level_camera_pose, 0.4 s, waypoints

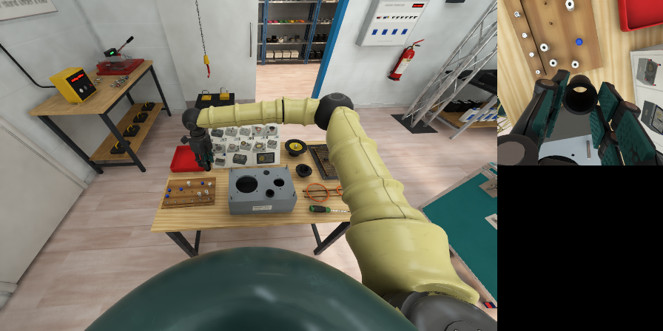R -205 579 545, 0 100 1, 43 -1 90, 36. Base. Head -5 48. Camera 780, 0 74 67, 100 0 0
R449645386500600501543499590036 B500500500 E500500

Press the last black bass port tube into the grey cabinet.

R474634386500600500543500590000
